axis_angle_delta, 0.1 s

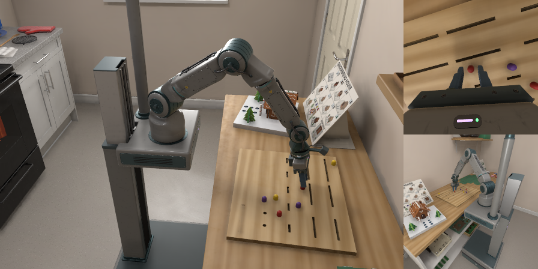R 615 -147 56, 23 -5 -97, -23 -97 0, 32. Base. Camera 359 -1271 984, -10 83 -55, 99 11 -1

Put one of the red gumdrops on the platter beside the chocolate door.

position: -0.1 0.1 -1.5; rotation: -0.56 -0.70 -0.44 0.2
base: 0.0 0.0 0.0
